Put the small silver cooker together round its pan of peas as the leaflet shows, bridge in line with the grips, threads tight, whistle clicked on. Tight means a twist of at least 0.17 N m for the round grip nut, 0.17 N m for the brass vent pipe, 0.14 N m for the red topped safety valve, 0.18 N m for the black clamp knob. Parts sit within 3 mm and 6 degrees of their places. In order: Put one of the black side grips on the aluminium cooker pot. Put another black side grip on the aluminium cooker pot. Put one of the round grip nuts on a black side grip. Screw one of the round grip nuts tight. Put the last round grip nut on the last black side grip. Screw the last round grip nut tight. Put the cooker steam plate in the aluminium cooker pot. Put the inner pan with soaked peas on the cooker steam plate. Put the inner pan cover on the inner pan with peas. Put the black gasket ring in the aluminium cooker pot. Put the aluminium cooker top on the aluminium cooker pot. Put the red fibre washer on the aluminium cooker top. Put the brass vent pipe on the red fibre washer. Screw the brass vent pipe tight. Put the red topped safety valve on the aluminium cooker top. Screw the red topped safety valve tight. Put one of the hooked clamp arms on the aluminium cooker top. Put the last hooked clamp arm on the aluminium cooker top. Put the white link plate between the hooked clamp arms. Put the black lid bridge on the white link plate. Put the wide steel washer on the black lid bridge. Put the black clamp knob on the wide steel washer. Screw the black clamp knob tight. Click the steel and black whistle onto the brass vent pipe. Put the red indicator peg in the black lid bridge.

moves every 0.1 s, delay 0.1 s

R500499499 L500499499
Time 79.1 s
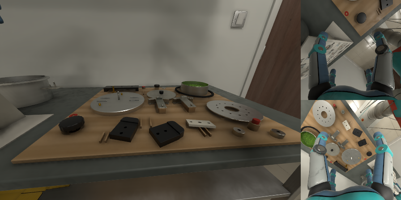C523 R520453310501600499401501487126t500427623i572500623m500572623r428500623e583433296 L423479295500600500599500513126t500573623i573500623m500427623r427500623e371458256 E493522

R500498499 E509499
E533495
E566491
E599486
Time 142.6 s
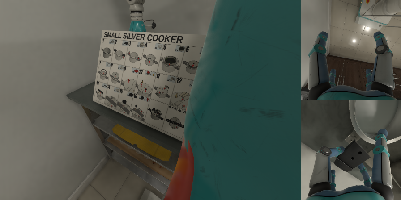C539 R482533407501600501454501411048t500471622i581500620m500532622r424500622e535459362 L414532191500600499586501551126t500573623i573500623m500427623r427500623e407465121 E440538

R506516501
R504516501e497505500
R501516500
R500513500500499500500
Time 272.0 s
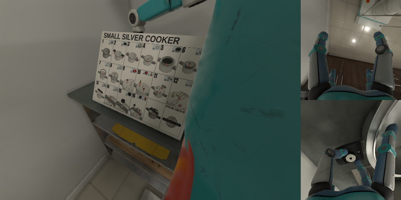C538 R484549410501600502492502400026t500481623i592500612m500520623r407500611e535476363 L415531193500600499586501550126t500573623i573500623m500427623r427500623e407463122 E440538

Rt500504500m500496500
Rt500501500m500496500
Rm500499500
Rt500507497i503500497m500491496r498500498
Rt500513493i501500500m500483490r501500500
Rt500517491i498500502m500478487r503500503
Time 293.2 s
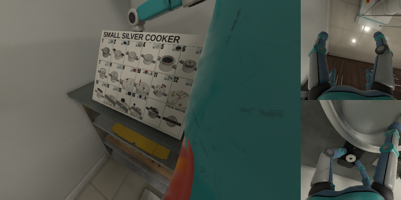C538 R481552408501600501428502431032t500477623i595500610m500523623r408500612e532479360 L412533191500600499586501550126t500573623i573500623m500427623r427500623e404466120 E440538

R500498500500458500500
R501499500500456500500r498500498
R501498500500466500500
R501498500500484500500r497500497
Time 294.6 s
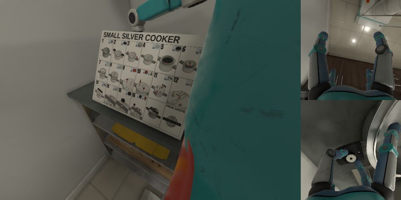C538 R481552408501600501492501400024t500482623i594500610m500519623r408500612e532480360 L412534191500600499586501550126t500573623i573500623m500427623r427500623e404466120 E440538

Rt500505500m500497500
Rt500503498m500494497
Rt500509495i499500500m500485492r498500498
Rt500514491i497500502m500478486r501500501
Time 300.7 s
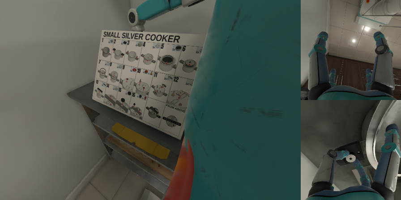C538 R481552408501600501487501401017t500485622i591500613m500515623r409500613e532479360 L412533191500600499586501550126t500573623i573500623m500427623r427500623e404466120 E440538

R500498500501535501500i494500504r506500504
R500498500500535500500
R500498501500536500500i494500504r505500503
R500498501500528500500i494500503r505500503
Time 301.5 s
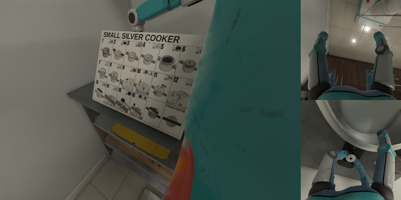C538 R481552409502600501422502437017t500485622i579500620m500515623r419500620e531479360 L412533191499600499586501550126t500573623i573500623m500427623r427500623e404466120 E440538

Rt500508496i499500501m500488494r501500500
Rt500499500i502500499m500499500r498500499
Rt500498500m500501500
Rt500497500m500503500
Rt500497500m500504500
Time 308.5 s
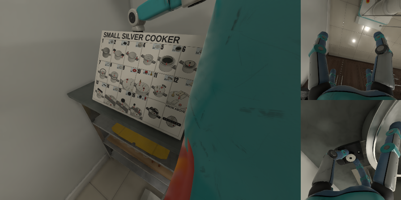C538 R481552409501600501492501400020t500484623i596500609m500516623r404500608e532479360 L412534191500600499586501550126t500573623i573500623m500427623r427500623e404466120 E440538

R500498500500502500500i493500505m500479487r505500504
R500498500500515500500i494500504r505500504
R500498500500528500500i495500504r505500504
R501498500501534500500i494500504r506500504
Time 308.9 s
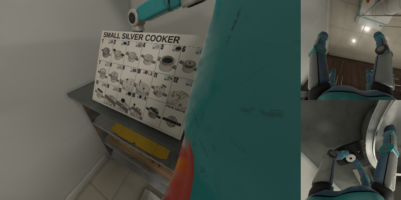C538 R481552409501600501483501401017t500485623i589500614m500515622r409500613e532479360 L412534191500600499586501550126t500573623i573500623m500427623r427500623e404466120 E440538

R501497500501536500500r506500504
R501498500500536501500r506500504e501496500
R500498500500533501500i496500502r506500503
R500498500500521500500i495500502r505500503
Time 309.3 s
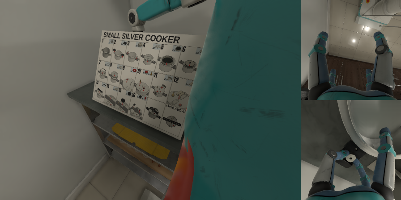C538 R481552409501600501436501423017t500485622i583500618m500515622r416500618e532479360 L412534191500600499586501550126t500573623i573500623m500427623r427500623e404466120 E440538

hold
Ri495500502r504500502
hold
Rt500511494m500484491r501500500
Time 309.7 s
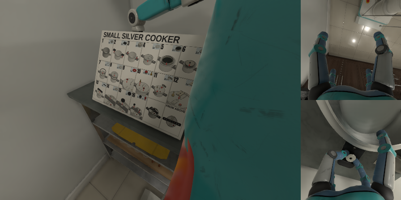C538 R481552409501600501423501436017t500485623i577500621m500515622r423500621e531479360 L412534191500600499586501550126t500573623i573500623m500427623r427500623e404466120 E440538

Rt500504498i501500500m500494497r498500499
Rt500499500i502500499m500501500
Rt500498500m500502500
Rt500497500m500503500
Rt500496500m500504500
Rt500496500i508500495m500505500r492500495
Ri511500494r489500493
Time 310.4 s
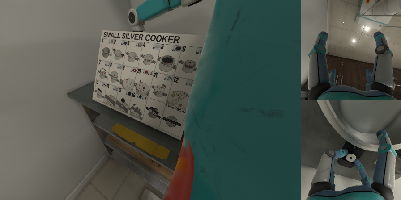C538 R481552409501600501423501436026t500480623i578500620m500519623r421500620e531479360 L412534191500600499586501550126t500573623i573500623m500427623r427500623e404466120 E440538

Rt500498500i514500491r489500493
Ri511500493r490500493
R501498499500499500500i507500494r493500494
R501498499500492500500i504500496r495500496
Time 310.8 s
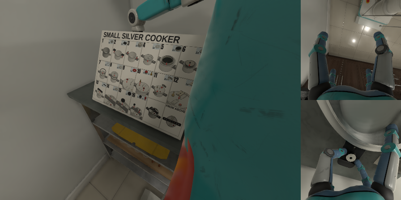C538 R481552409501600500423501436031t500478623i594500610m500522623r406500611e532479360 L412534191500600499586501550126t500573623i573500623m500427623r427500623e404466120 E440538

R501498499500484500500
R501498500500472500500r497500497
R501498500500461500500i502500498r498500498
R500499499500457500500i504500496
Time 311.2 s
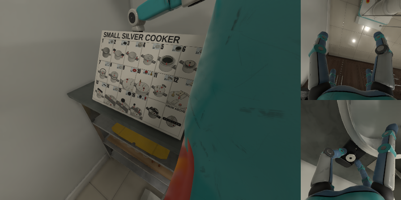C538 R481552409501600501447501415032t500478623i592500612m500522623r405500610e532479360 L412534191500600499586501550126t500573623i573500623m500427623r427500623e404466120 E440538

R500499499500459500500r498500498
R500498500500475500500
R500498500500491500500r497500497
hold
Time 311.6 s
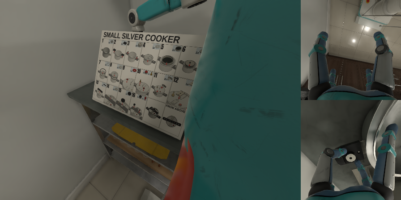C538 R481552408501600501492501400032t500478623i592500612m500522623r406500610e532480360 L412534191500600499586501550126t500573623i573500623m500427623r427500623e404466120 E440538

hold
R501498500t500504500m500497500r498500498
Rm500496500
Rt500504500
Rt500504500m500496500
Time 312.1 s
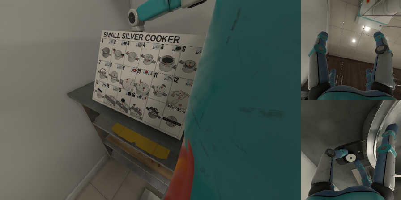C538 R481552408501600501492501400026t500481623i592500612m500520623r406500611e532480360 L412534191500600499586501550126t500573623i573500623m500427623r427500623e404466120 E440538

Rt500504500m500496500
Rt500505500m500496500
Rt500499500m500496500
Rt500503498m500496498
Rt500509495i502500498m500488494r500500499
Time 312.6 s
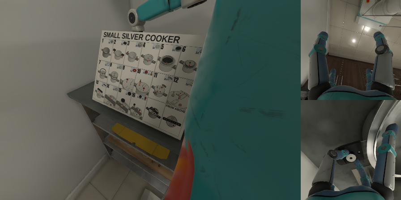C538 R481552409501600501492501400020t500483624i592500612m500516623r406500611e532480360 L412534191500600499586501550126t500573623i573500623m500427623r427500623e404466120 E440538

Rt500516492i499500501m500481489r502500502
R501498499500503500500t500517491i497500503m500479487r505500504
R501498499500515500500i496500503r505500504e499496500
R501498499500528500500i495500503m500480488r505500504
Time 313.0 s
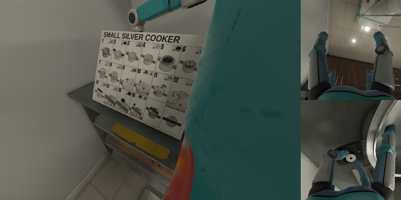C538 R482550409501600501488501401017t500485623i590500614m500515622r410500614e533478361 L414532191500600499586501551126t500573623i573500623m500427623r427500623e406465121 E440538

R500498500500534500500i496500503r504500503
R501498500500536500500i495500503
R501497499500536500500i495500503r502500501
R501498499500533500500i497500502
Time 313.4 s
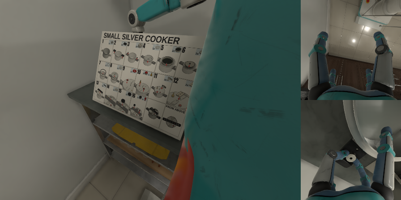C538 R483549411502600501441501419017t500485623i585500618m500515622r414500617e534477362 L415531193500600499586501551126t500573623i573500623m500427623r427500623e407463122 E440538

R501498499500521501500i497500502
Ri497500501r503500502
Ri499500500r504500502
Ri499500500
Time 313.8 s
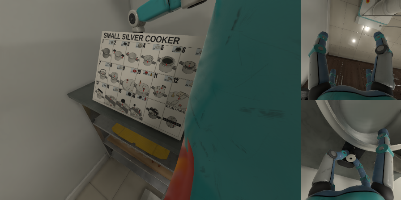C538 R483549411501600500423501437017t500485623i580500620m500515622r416500618e534477362 L415531193500600499586501550126t500573623i573500623m500427623r427500623e407463122 E440538

Rt500512494i499500501m500484492r501500501
Rt500504498i499500501m500494497r498500499
Rt500499500m500501500r498500499
Rt500498500m500502500
Rt500497500m500503500
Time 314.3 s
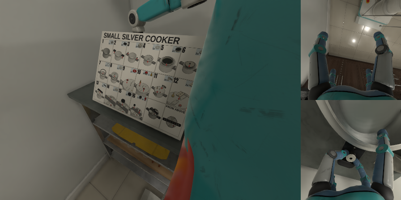C538 R483549411501600500423501436019t500484623i580500620m500516623r418500619e534477362 L415531193500600499586501551126t500573623i573500623m500427623r427500623e407463122 E440538

Rt500496500m500504500r499500499
R500498500t500495500i508500495m500505500r491500494
Ri509500494
Rt500498500i509500494r485500489
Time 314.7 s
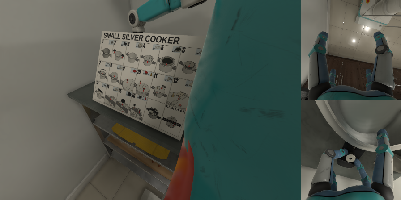C538 R483549411501600500423501436027t500479623i581500620m500520623r420500621e534477362 L415531193500600499586501551126t500573623i573500623m500427623r427500623e407463122 E440538

Ri509500493r489500492
R501498500501499500500i509500493r493500495
R501498500500492500500
R501498499500483499500r497500497
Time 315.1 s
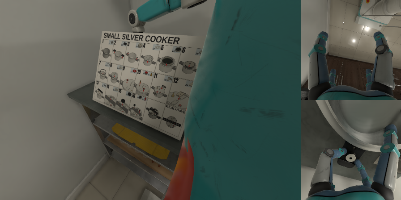C538 R483549411501600501423501436032t500477623i592500612m500522623r408500612e534477362 L415531193500600499586501551126t500573623i573500623m500427623r427500623e407463122 E440538

R500498499500472500500r497500497
R500498500500462500500i501500499e500498500
R502498501500457500500r498500498
R501497500500459500500r496500496
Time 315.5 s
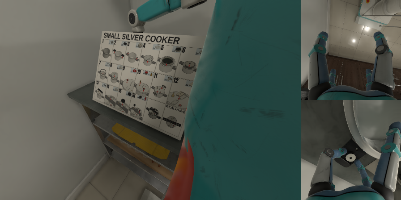C538 R481553409501600501461501408032t500477623i596500609m500522623r408500612e532480360 L412534191500600499586501550126t500573623i573500623m500427623r427500623e404467120 E440538

R501498500500474500500
R500499500500490500500
hold
R500498499
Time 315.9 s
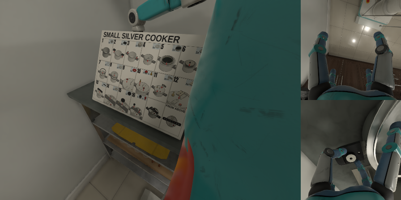C538 R481552409501600501493501400032t500477623i596500608m500522623r408500612e532479360 L412533191499600499586501550126t500573623i573500623m500427623r427500623e404466120 E440538

hold
hold
R501498500t500504500m500497500
Rt500505500m500496500
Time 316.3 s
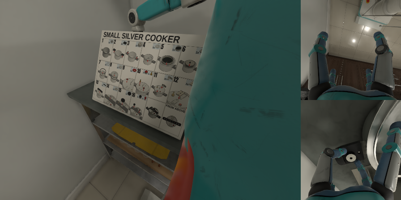C538 R481552409501600501493501400032t500477623i596500608m500522623r408500612e532479360 L412533191500600499586501550126t500573623i573500623m500427623r427500623e404466120 E440538

Rt500505500
Rt500505500m500496500
Rt500505500m500496500
Rt500505500m500496500
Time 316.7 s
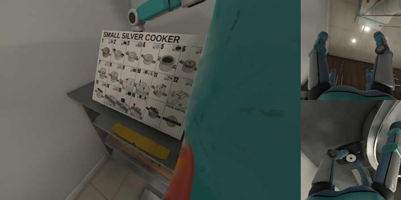C538 R481552409501600501492501400021t500483623i596500608m500518623r408500612e532479360 L412533191500600499586501550126t500573623i573500623m500427623r427500623e404466120 E440538

R500498499500503500500t500501500m500499500
R501498499500515500500t500506497i498500502m500491496r497500497
R501499499500528500500t500512493i495500504m500483491r499500500
R501499500500534500500t500517490m500478487r502500502
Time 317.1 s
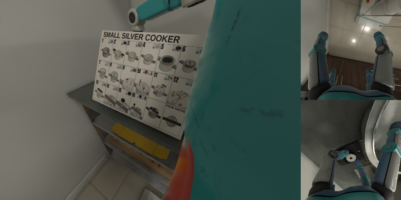C538 R481552409501600501477501403019t500485624i596500609m500516623r408500612e532479360 L412533191500600499586501550126t500573623i573500623m500427623r427500623e404466120 E440538

R500498500500535500500i495500504r504500503e497497500
R500498500500536500500i495500504r505500504
R500498500501534500500i495500504r505500504
R500498500500521500500i494500504r505500503
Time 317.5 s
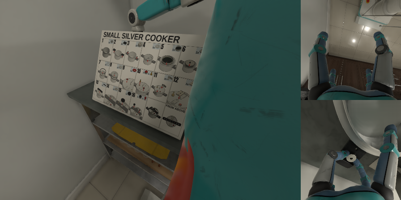C538 R481552409502600500431501428017t500486623i590500614m500516622r412500615e531479360 L412533191500600499586501550126t500573623i573500623m500427623r427500623e404466120 E440538

Ri494500504r503500502
Ri494500504
Ri494500503r503500502
Rt500512494i497500502m500483492r503500501
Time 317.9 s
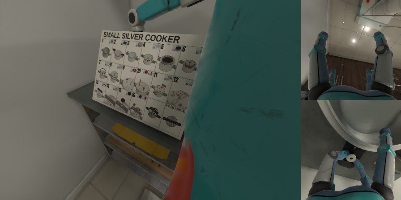C538 R481552409502600500423501436017t500486623i583500618m500516622r415500617e531479360 L412533191500600499586501550126t500573623i573500623m500427623r427500623e404466120 E440538

Rt500504498i501500499m500494497r501500500
Rt500499500i504500498m500501500r498500499
Rt500498500m500502500
Rt500497500m500503500
Rt500496500m500504500
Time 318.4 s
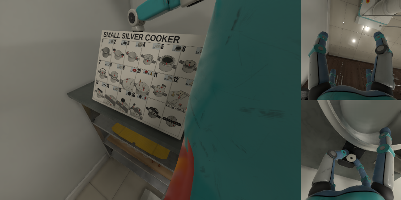C538 R481552409502600500423501436022t500483623i584500618m500518623r415500617e531479360 L412533191500600499586501550126t500573623i573500623m500427623r427500623e404466120 E440538

Rt500495500i506500496m500505500r496500497
Ri508500494m500503500
Ri509500493r491500493
Rt500499500i507500494r491500493
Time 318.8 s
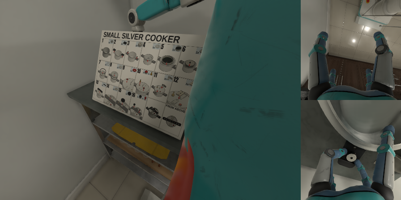C538 R481552409502600500423501436030t500478623i590500614m500522623r413500616e531479360 L412533191500600499586501550126t500573623i573500623m500427623r427500623e404466120 E440538

R501498499501499500500i506500495
R501498499501493500500i503500497r497500497
R502499499500484500500i503500497r497500498
R502499499499471500500
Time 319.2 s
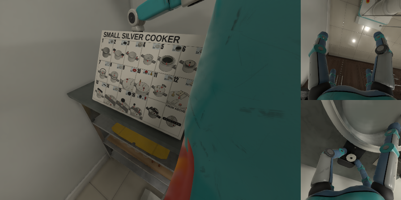C538 R481552409502600501428502430031t500478623i594500610m500522623r406500611e531479360 L412533191500600499586501550126t500573623i573500623m500427623r427500623e404466120 E440538

R501498499500461500500m500501501
R500498499500457500500
R500498500500460500500m500501500
R500498500500475500500r498500498
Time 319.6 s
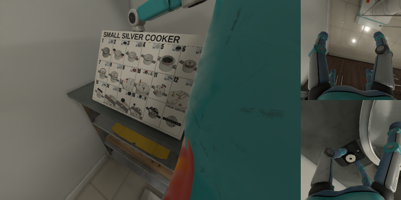C538 R481552409501600501477501403032t500478623i596500609m500523623r405500610e532480360 L412533191500600499586501550126t500573623i573500623m500427623r427500623e404466120 E440538

R501498500500491500500
hold
R501498499500500500500
hold
Rt500505500m500496500
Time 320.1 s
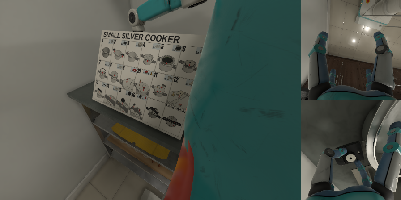C538 R481552408501600501492501400032t500478623i596500609m500523623r405500610e532480360 L412533191500600499586501550126t500573623i573500623m500427623r427500623e404466120 E440538

hold
Rt500505500m500496500
Rt500506500m500495500
Rt500506500
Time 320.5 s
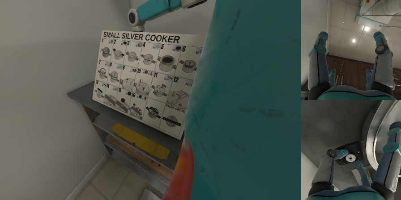C538 R481552408501600501492501400024t500482624i596500609m500519623r405500610e532480360 L412533191500600499586501550126t500573623i573500623m500427623r427500623e404466120 E440538

Rt500500499m500495500
Rt500499499m500497500
Rt500508496i499500501m500492496r499500499
Rt500516493i496500503m500485491r502500501
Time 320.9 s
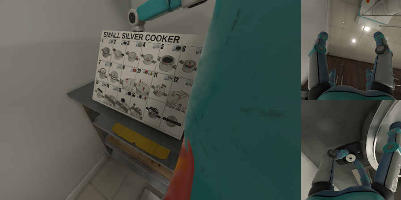C538 R481552408501600501492501400021t500483624i596500609m500516624r405500610e532480360 L412533191500600499586501550126t500573623i573500623m500427623r427500623e404466120 E440538

Rt500520490i495500504m500479487r505500504
R500498500500502500500i495500504r506500505e498496500
R500498499500515500500t500517491i495500504r505500503
R500498499500529500500i495500504r503500502
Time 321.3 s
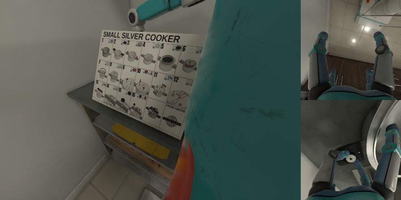C538 R481552409501600501488501401017t500486623i591500612m500516623r412500615e532479360 L412533191500600499586501550126t500573623i573500623m500427623r427500623e404466120 E440538

R500498499500534501500i494500504
R500498499500535501500i494500504r505500503
R500497499500536500500i494500504
R500497499500533500500i494500503
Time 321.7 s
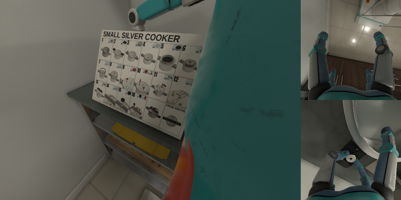C538 R481552409501600501441501419017t500486623i585500617m500516622r416500618e532479360 L412533191500600499586501550126t500573623i573500623m500427623r427500623e404466120 E440538

R500498500500521500500i494500503r503500502
Ri494500503r503500501
hold
hold
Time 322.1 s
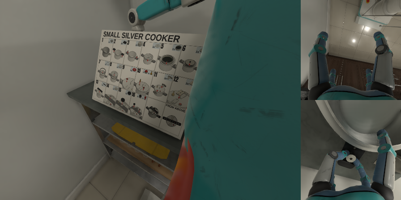C538 R481552409502600500422501437017t500486623i578500620m500516623r421500620e532479360 L412533191500600499586501550126t500573623i573500623m500427623r427500623e404466120 E440538

Rt500509496m500489495r499500500
Rt500499500i502500499m500499500
Rt500498500m500501500r499500500
Rt500497500m500502500
Rt500497499m500504499
Rt500494500i505500497m500506500r495500497
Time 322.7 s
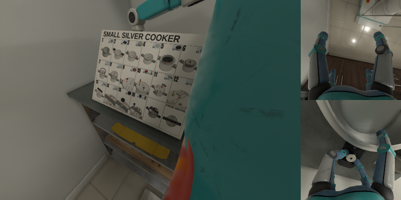C538 R481551409502600500423501437022t500483624i578500620m500518623r420500620e532479360 L412533191500600499586501550126t500573623i573500623m500427623r427500623e404466120 E440538

R501498499t500495500i511500494r491500494
Ri513500492m500503501r488500492
Ri512500492m500501500r489500492
Ri505500496r492500494
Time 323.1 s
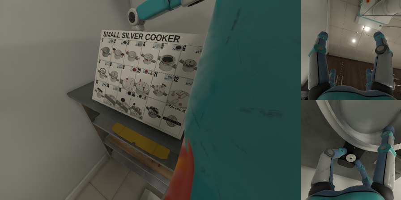C538 R481551409502600500423501437032t500478624i590500614m500523623r411500614e532479360 L412533191500600499586501550126t500573623i573500623m500427623r427500623e404466120 E440538

R501498500500496500500i506500495r495500496
R500498500500489500500i503500497
R500499500500478500500i503500497r498500498
R500499499500465500500e500498500
